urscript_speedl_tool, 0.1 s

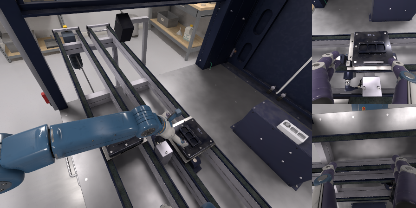R 101 490 -5, 0 100 0, -52 0 86, 126, tips 0 -75 146, 12 74 147, -12 74 147. L 139 525 336, 58 72 37, 48 6 -87, 116, tips 0 67 146, 12 -66 146, -12 -66 146. Camera 759, 8 74 66, 99 -11 0

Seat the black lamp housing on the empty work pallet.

speedl(in_tool([0.000, 0.000, 0.000, 0.00, 0.00, 0.00]), a=5) # right
rq_move(0) # right
set_thumb([0.000, 0.000, 0.000]) # right
set_index([0.000, 0.000, 0.000]) # right
set_middle([0.000, 0.000, 0.000]) # right
speedl(in_tool([0.056, 0.069, 0.090, 0.00, 0.57, 0.06]), a=5) # left
rq_move(21) # left
set_thumb([0.000, 0.000, 0.000]) # left
set_index([0.000, 0.000, 0.000]) # left
set_middle([0.000, 0.000, 0.000]) # left
